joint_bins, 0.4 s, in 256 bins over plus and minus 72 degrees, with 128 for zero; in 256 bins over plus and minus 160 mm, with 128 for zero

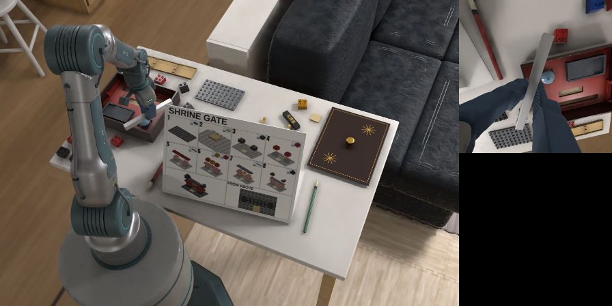R joints 1 24 121 6 32 44, 484 12 116, 6 4 -100, 77 64 7, 15. Torso joints 113. Base. Camera -528 -422 1376, 56 10 -82, 7 -100 -7

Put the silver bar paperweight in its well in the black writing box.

124 136 111 124 135 173 1 128 128 128 128
